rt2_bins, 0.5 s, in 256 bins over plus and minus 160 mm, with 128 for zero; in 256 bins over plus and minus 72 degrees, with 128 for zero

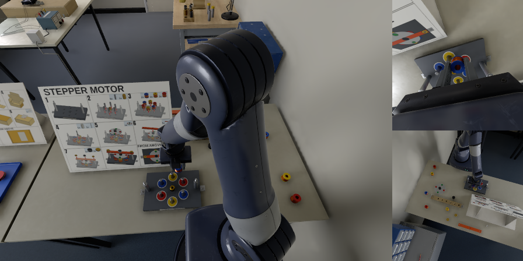R 331 202 101, 0 -1 -100, 0 -100 1, 30. Base. Head -3 53. Camera 15 150 758, 60 -4 -80, -6 -100 0

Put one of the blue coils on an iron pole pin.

0 104 182 127 128 128 128 208 128 128 128 128 128
